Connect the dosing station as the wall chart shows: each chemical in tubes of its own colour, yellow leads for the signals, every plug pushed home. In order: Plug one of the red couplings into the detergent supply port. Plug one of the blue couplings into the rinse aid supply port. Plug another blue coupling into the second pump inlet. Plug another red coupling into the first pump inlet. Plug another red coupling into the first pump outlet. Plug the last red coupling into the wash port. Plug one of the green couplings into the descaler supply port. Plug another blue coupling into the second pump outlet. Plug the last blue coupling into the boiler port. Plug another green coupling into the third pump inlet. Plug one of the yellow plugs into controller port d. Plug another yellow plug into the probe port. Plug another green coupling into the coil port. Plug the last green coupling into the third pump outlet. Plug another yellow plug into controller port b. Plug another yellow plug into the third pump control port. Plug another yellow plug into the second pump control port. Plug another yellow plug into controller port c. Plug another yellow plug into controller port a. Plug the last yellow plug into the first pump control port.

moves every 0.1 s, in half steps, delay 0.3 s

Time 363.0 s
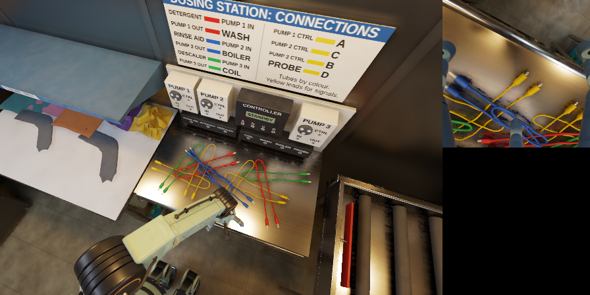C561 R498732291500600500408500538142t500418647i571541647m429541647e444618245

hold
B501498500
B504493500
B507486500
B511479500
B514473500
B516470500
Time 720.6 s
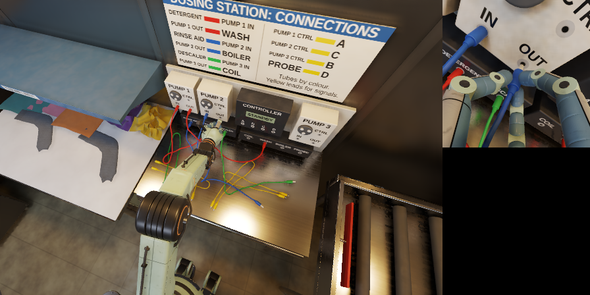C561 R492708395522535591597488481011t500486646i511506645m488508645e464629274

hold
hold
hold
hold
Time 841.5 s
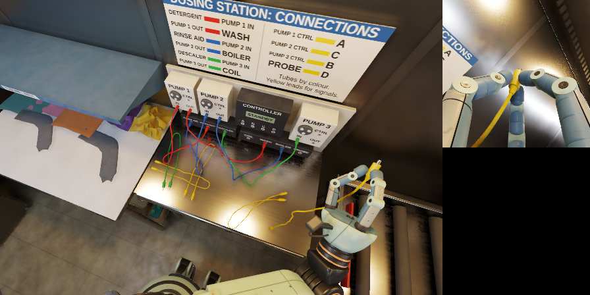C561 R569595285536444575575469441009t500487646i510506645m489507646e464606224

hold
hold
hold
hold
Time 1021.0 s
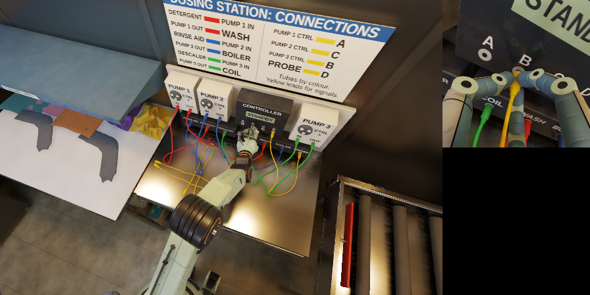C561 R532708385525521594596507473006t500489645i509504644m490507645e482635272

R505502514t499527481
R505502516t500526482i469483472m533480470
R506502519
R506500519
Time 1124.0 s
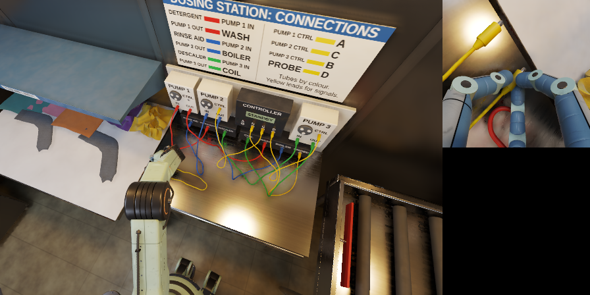C561 R410747363443578524495468594007t500487646i507504643m490508646e450639285

R479506468498492500500i501501501m502496499
R486510479498494500500
R495508490
hold
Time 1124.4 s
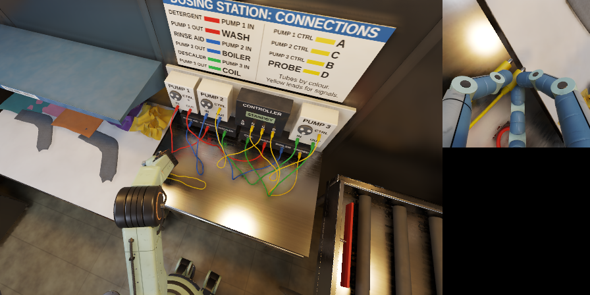C561 R403745353442579520489468594008t500486646i508504644m490508646e447633280

R500500500498500500500
R500500500
hold
R500502500502500502500t500502499m502497498
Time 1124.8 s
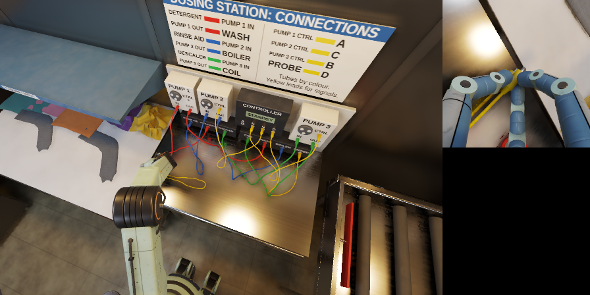C561 R402746351441579518488469594009t500486646i509505645m490508646e446633280

R502504498503500512500t500501500m501499500
R502506498504500522500t500499500i501501500m499501500
R504506500506500529500t500498500i502501500m498501500
R504508500507500533500
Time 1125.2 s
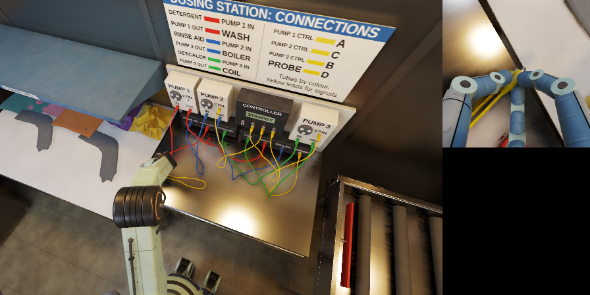C561 R402746351440578518488468594009t500486646i509505645m490508646e446633280

R504510500509500533500
R504510498509500535500
R504508498507500533500
R504508500508500529500
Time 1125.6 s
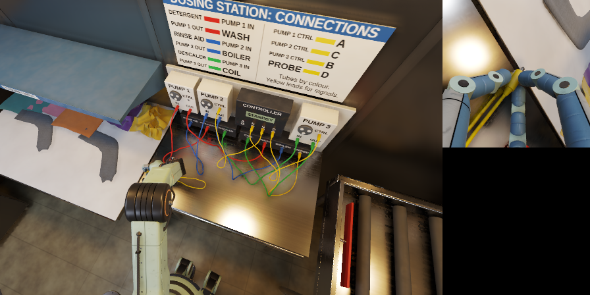C561 R402747351425562522496462593013t500484646i510506645m489510646e451638284

R504506500506500523500
R502504500503500516500
R502502500501500508500
R500502500
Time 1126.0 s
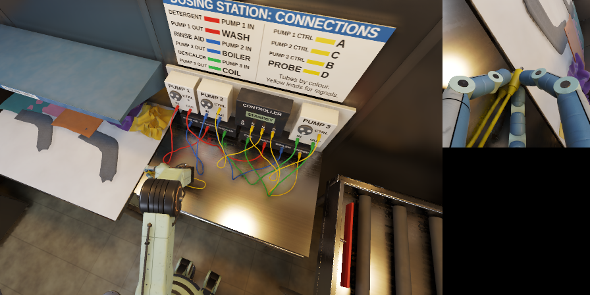C561 R403748351413542525505457590013t500484646i511506645m488510646e456646289

Ri499499499
hold
Rt500503500i502502501m501497500
Rt500502499i499500500m502496498
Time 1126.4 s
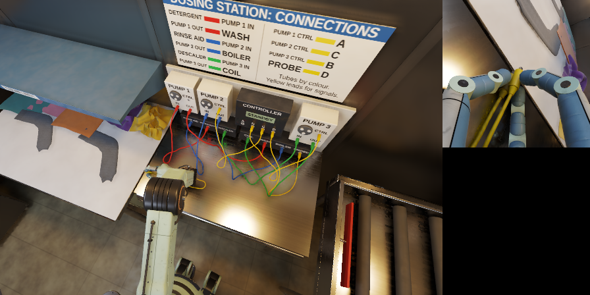C561 R403748351411538525507456590014t500484646i512506645m488510646e457649291

Rt500505498i494497498m506494497
Rt500503499i496498499m504497498
Rt500503499i497498499
hold
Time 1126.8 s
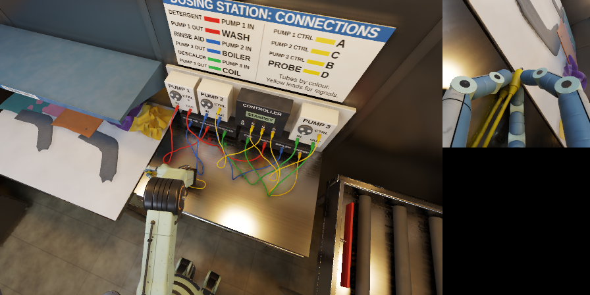C561 R403748351411538525507456590012t500486646i512507645m489507646e457649291

R500502500
Ri497498498
hold
Rt500504498i495497498m504497498
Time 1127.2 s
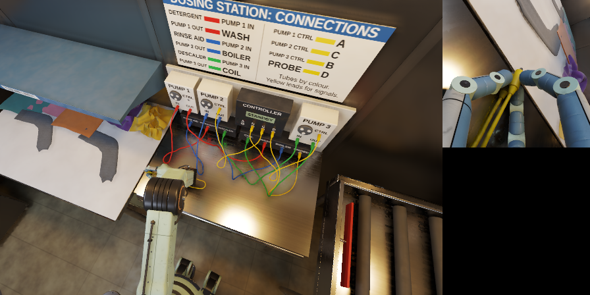C561 R403748350411538525507456590010t500486646i511506645m489507646e457649291

Rt500503499i497498499m503498499
R500498500t500503498i496497498m504498498
R500490500t500504498i495497497
R502478498t500502498i497498498m503498498
R504462496t500502499
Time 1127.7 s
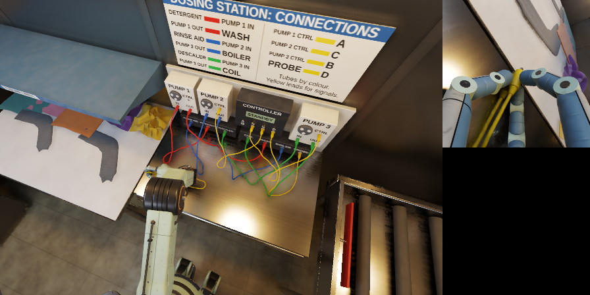C561 R403748350411538525507456590010t500486646i511506645m490507646e457649291

R507446493
R515426487500502502500t500503499
R528414480502504504500
R538410475501508506500i496497498m504498498
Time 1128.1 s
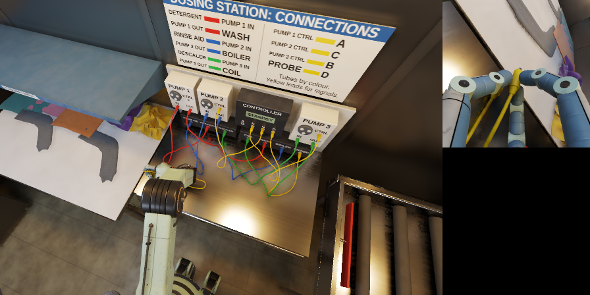C561 R403742350411538525507456590010t500486645i511506645m490507645e457646289

R548412474503512508500t500504499i495497498m505497498
R553416472503514510500t500504498
R557420471503516510500i495497497
R559424471505516510500
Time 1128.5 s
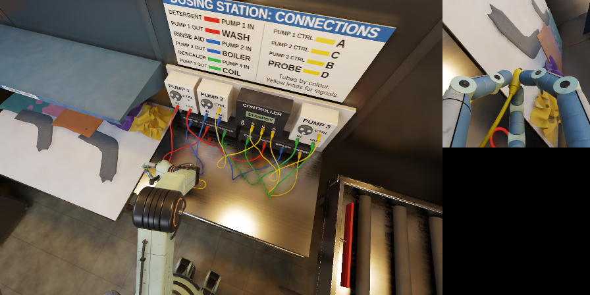C561 R410723345411535530513456589010t500486645i511506645m490507645e459632278

R561424469505516510500m505497497
R565426469505516510500
R565428471507514511500
R565428473507514511500
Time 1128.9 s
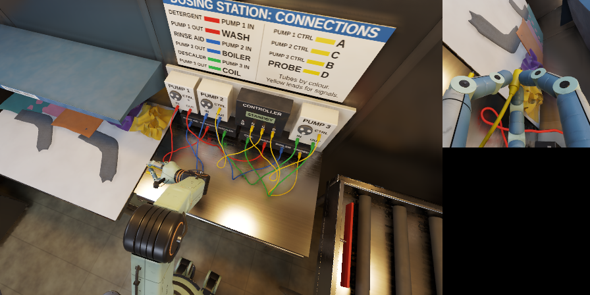C561 R423705339414527543528454585009t500486645i511506645m490507646e463621263

R567428472509514511500
R569430472509516511500
R569434472509516511500
R569436472511514511500
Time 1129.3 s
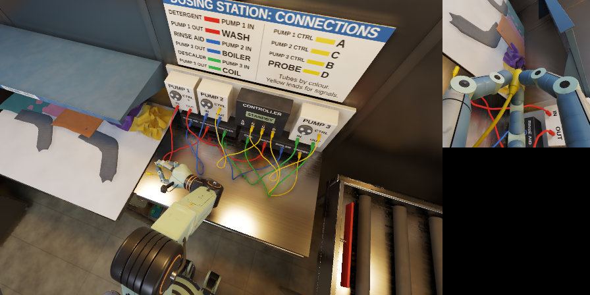C561 R438689333418518554541453578009t500486645i511506645m490507645e464613249

R569438472511514511500
R571438472511516511500
R571438470511516511500
R571440470511516511500
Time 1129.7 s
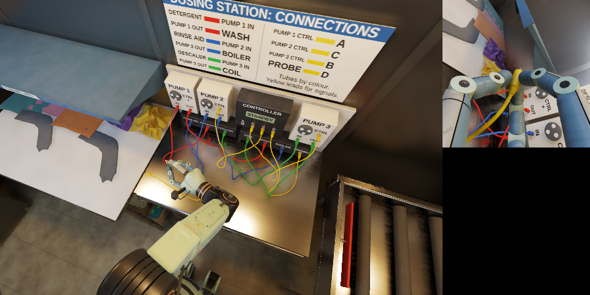C561 R453674327424507564553451569009t500486645i511506645m490507645e463609238

R573440472511516511500
R577438472513516511500
R579438471513516511500
R577438470513518511500
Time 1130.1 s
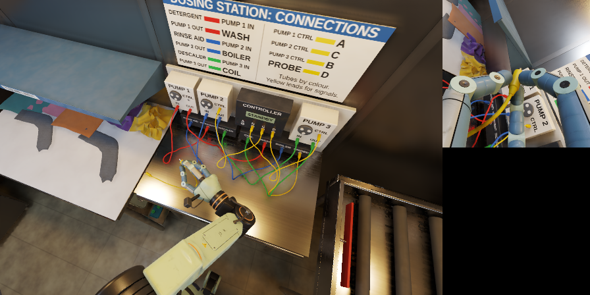C561 R469660320432496573565451558009t500486645i511506645m490507645e461606231

R572436474515518511500
R568430480515518511500
R562426483517516511500
R549418486519510512500
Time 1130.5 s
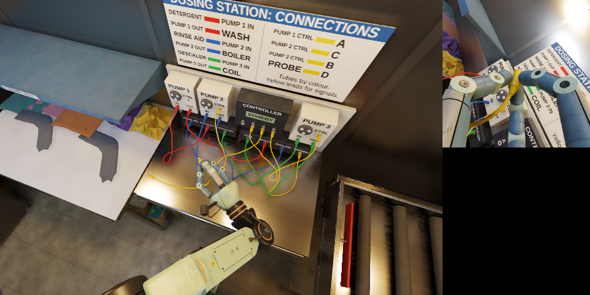C561 R486646313443484580575451544009t500486645i511506645m490506645e461606228

R537412489521506512500
R520406498525502514500
R503402506527500514500
R485408517523500514500
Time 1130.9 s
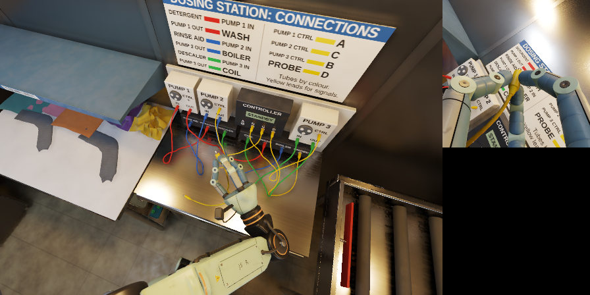C561 R499628310452470582583453531009t500486645i511506645m490506645e460605226

R470422522519500512500
R462438519515498509500
R466458517509498507500
R475472514506498504500i495496498m504497498
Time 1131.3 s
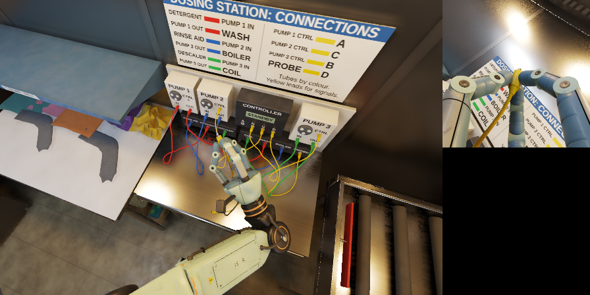C561 R498607311456452576587457523009t500486645i511506645m490507645e457605225

R479480510504498502500
R485486507502498502500
R490492505502498500500
R494496503
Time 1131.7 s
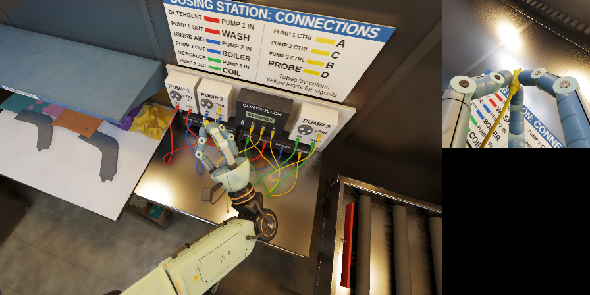C561 R492598315457445571589459522009t500486645i511505645m490507645e452604222

hold
hold
hold
hold
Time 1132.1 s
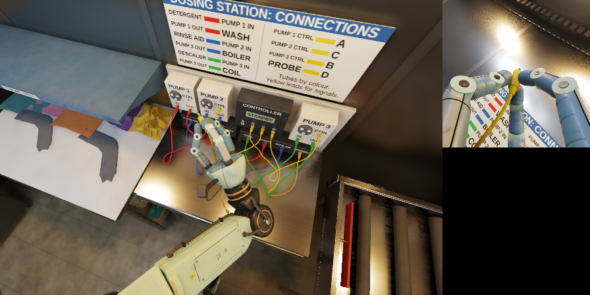C561 R490596316456444570588459522009t500486645i511505645m490506645e451604222

hold
hold
hold
hold
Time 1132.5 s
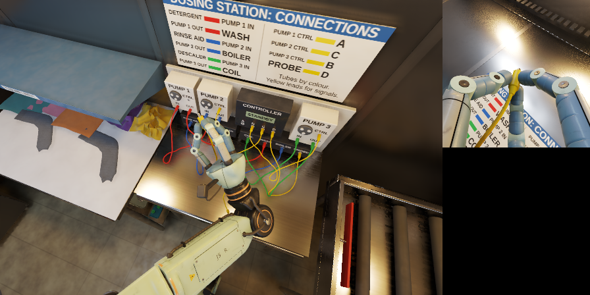C561 R490596316456444570588459522009t500486645i511505645m490506645e451604222

hold
hold
hold
hold
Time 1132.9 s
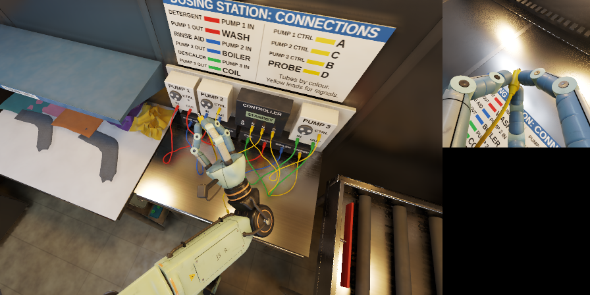C561 R490596316456444570588459522009t500486645i511505645m490506645e451604222

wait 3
R485496511
R468490519
R462488523
R464490521i494497497m503496498
R466492519
R464492521
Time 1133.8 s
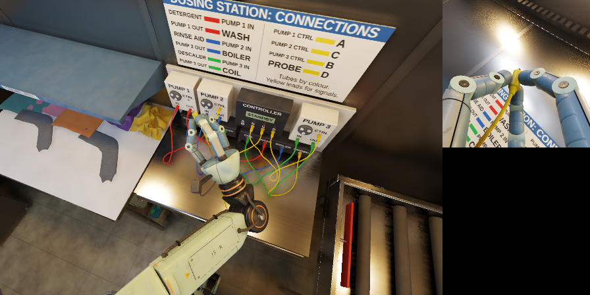C561 R485595319456444570588459522009t500486645i511505645m490506645e450604221

R464496521
R464500521
R464502519
R464502519
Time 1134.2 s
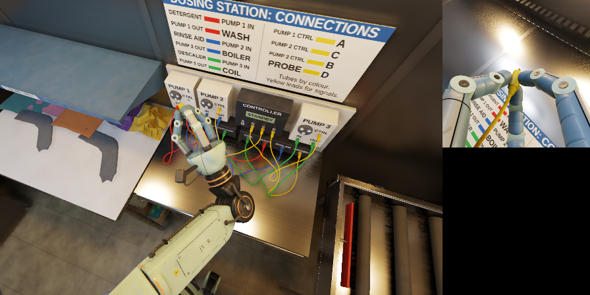C561 R477593323456444570588459522009t500486645i510505645m489505646e448603219

R464502521i496496497m505498498
R466502523
R466500523
R468500521
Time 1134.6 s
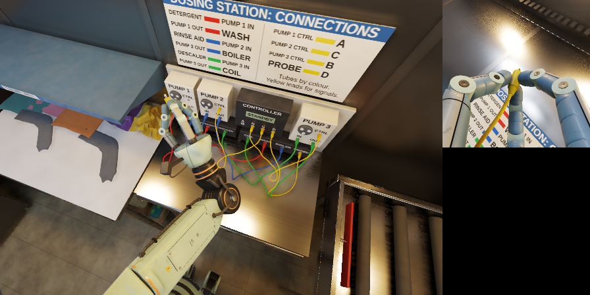C561 R469594328456444570588459522009t500486645i510505645m489505646e448603217

R481506512498498502500
R496514506498494504500
R506522504496492506500
R511526507495492508500
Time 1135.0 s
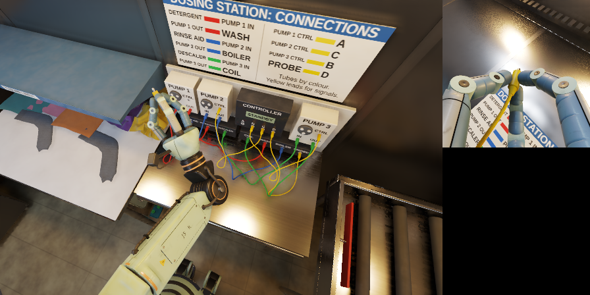C561 R462594333456444570589459522009t500486645i510505645m489506646e448603216

R508516503
hold
hold
hold
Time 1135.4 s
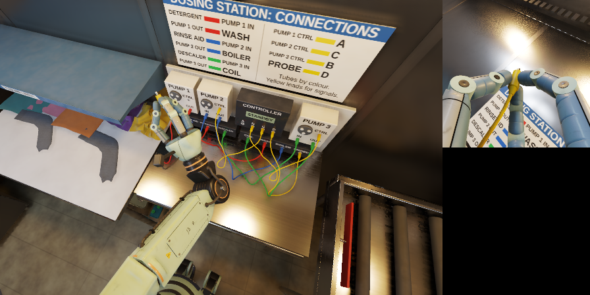C561 R464599334455444570589464528009t500486645i510505645m489506646e450603219

hold
hold
hold
R506502503498502500500
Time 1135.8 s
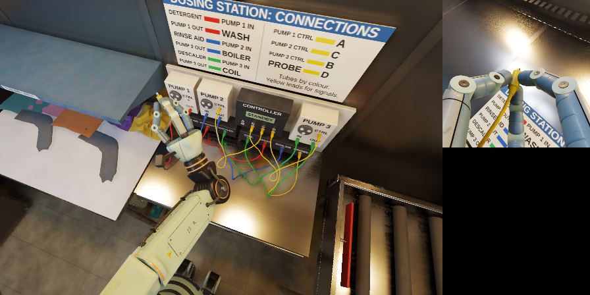C561 R464599334455444569589464528009t500486645i510505645m489506646e450603220

R512506505498504500500
R519512510500506500500
R527518512500508500500
R537524517500512500500
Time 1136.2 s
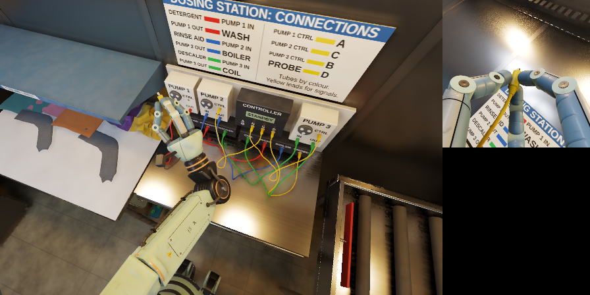C561 R464599334456444570589464528009t500486645i510505645m489506646e450603220

R546530522498514500500
R552536527498516500500
R552540531498516500500
R547546536496514500500
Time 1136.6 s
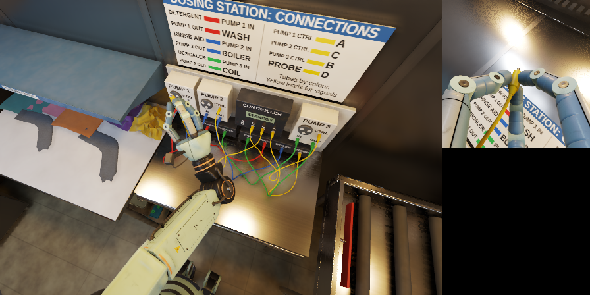C561 R471604337461444573591464521009t500486645i510505645m489506646e452604223

R543548540496512500500
R541550542496510498500
R538552543494510497500
R534552543492510497500
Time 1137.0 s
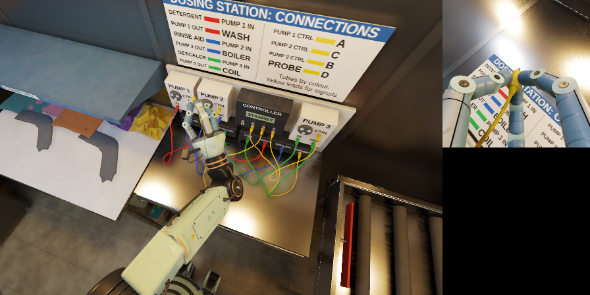C561 R482613344469446578592464512009t500486645i510505645m490506646e457606231

R530552543492510497500
R528554543492510499500
R528554543490512499500
R529556539488512497500
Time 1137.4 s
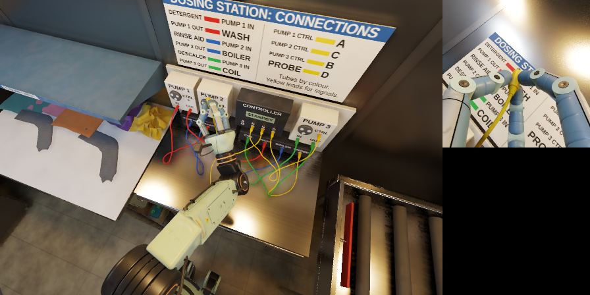C561 R491624354474450583592462507009t500486645i510505645m489506646e464609240

R527558534488512497500
R527560534486514497500
R525562534482516496500
R524562528482516498500
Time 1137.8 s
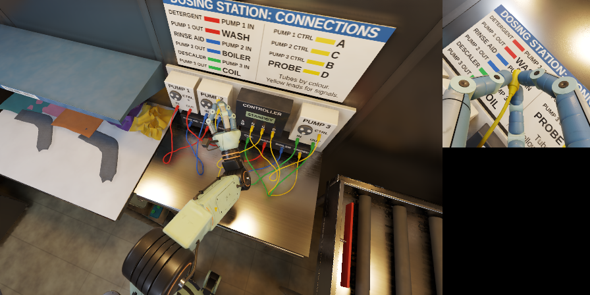C561 R498637363480457588592461502009t500486645i510505645m489506646e469614248

R522564526482516498500
R522566522480516498500
R525568518480516500500
R523568516477516506500
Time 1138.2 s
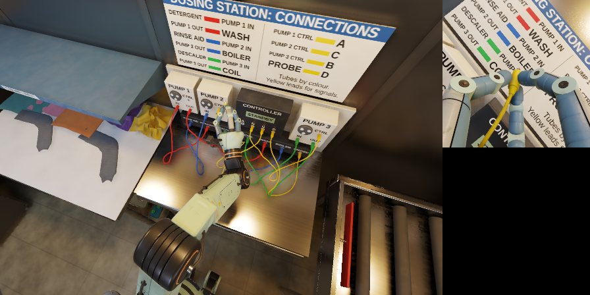C561 R503651370490468594591459496009t500486645i510505645m490506646e472617253

R519568516475516510500
R517570513475514514500
R517570510474514518500
R517572510474514522500
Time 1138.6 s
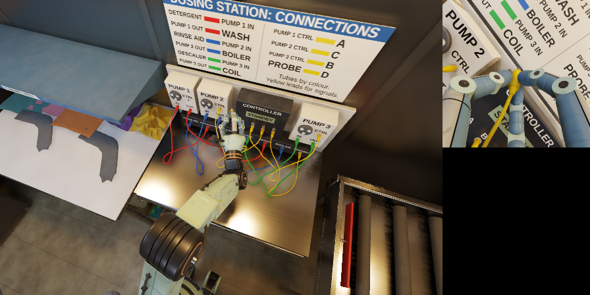C561 R509667375502484599591460492009t500486645i510505645m490506646e473619257

R517572513476514522500
R517572517480514520500t499504499m505496497
R517572517482514519500
R514568521484512519500
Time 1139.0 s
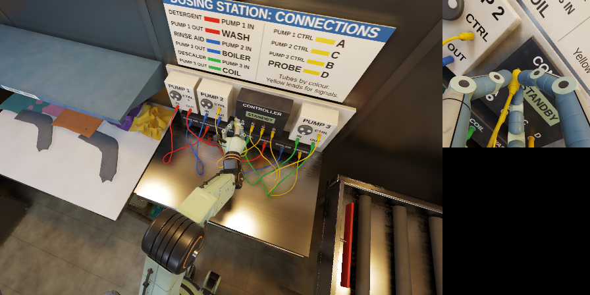C561 R513683377512503599595472489009t500486645i510505645m490506646e473621260

R512560523487510517500
R510552521489510515500
R509542515493508511500
R507532511495506510500
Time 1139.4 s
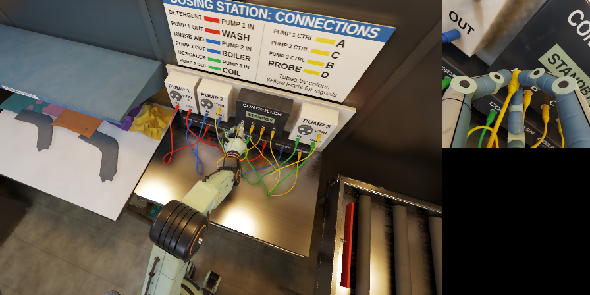C561 R517699382520518596597484483009t500486646i510505645m490506645e475626266

R505520508496504506500
R504510504
hold
hold
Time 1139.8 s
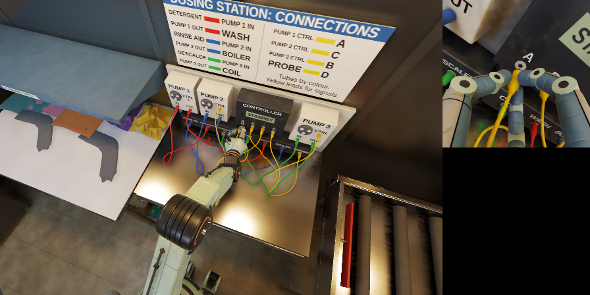C561 R519708385523525594597491478009t500486646i510505645m490506645e476630270

Rt499505497m504497497
hold
hold
hold
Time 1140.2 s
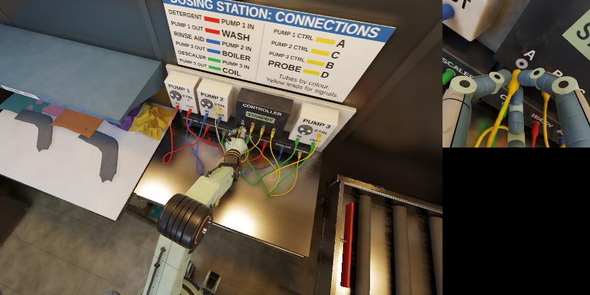C561 R519708385524526594597491478009t500486646i510504645m490506645e476631271

hold
hold
R502502504502500500500
R503502510504498500500
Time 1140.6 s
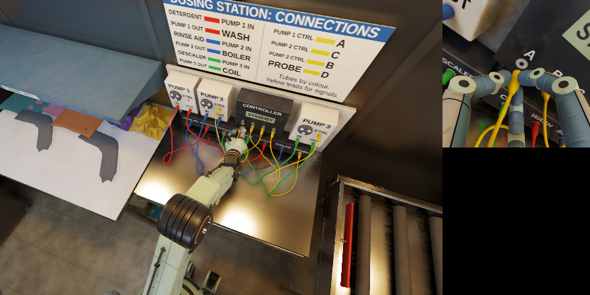C561 R519708385524526594597491478009t500486645i510505645m490506645e476631271

R505500510504498498500
R507500509504498498500
R503500506
hold
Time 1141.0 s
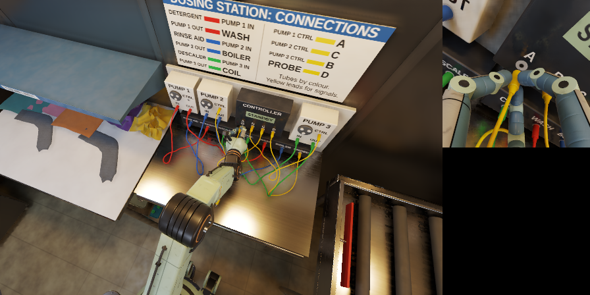C561 R519708387523524594597492479009t500486645i510505645m490506645e477632272

hold
hold
R502498500
hold
R500498502
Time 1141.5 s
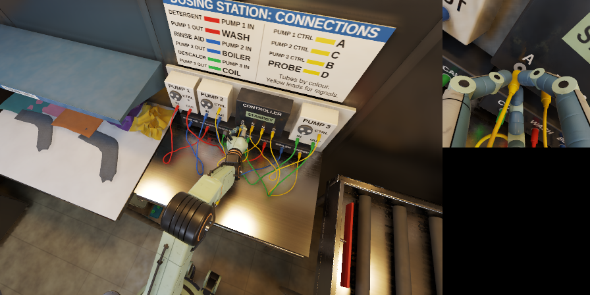C561 R520708388522522595597491479009t500486645i510505645m490506645e477633273

R500498502
R500500504
R502500504
R502500504
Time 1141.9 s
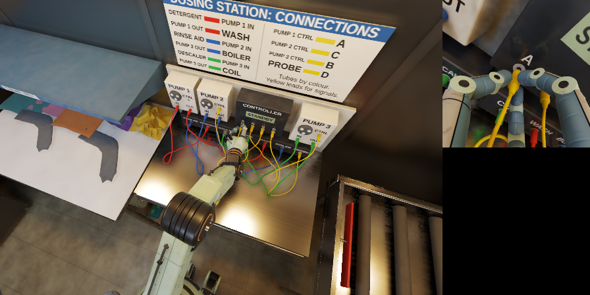C561 R520708388522522595597491479009t500486645i510505645m490506645e477633273

R502498504
Rt499505498i496498497m503496498
hold
hold
